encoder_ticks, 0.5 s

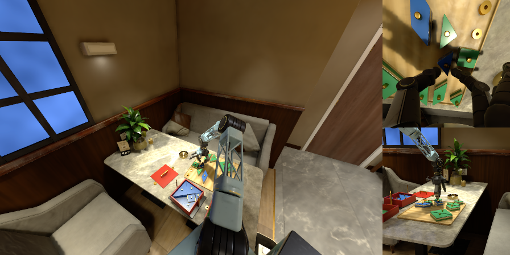R joints 54 68 26 81 -39 40 -42, 663 -473 95, 0 0 -100, 87 50 0, 23, tips 0 -25 176, 30 124 157, 0 22 178, -30 125 157. Torso joints 660. Base. Camera 11 150 1081, 67 -50 -55, -60 -80 0
2667,2821,2345,2969,1603,2508,1567,23,0,-25,176,30,124,157,0,22,178,-30,125,157,660,0,0,2048

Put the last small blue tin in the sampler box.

2659,2851,2331,2952,1600,2489,1572,17,0,-21,175,30,124,157,0,18,177,-30,124,156,660,0,0,2048
